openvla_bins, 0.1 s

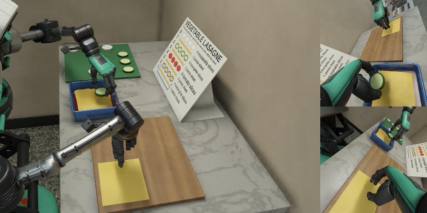R -122 159 987, -2 90 43, -23 -42 88, 27, tips 15 25 125, 24 68 125, 6 68 125, -10 41 66, -21 39 60. L -222 -66 1254, -6 82 57, -80 -38 46, 48, tips 15 -15 124, 24 -78 125, 6 -76 125, -10 -41 60, -21 -40 54. Base. Camera 771, 6 -82 -57

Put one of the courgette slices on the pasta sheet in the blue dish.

128 128 128 128 128 128 72 128 128 128 128 128 128 128 128 128 128 128 128 128 128 128 127 136 132 128 128 128 87 128 128 128 128 128 128 128 128 128 128 128 128 128 128 128 128 128 128
